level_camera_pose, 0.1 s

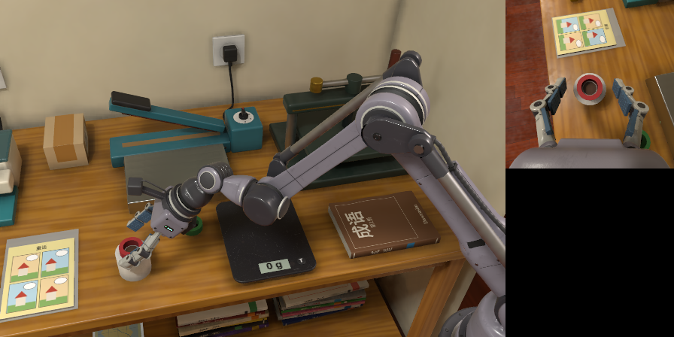R -214 783 652, -69 72 -1, -1 1 100, 82. Camera 861, 1 67 74, 100 -2 0
R447696413431572499499501600082

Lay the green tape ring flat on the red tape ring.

R447695414431572499499501600082
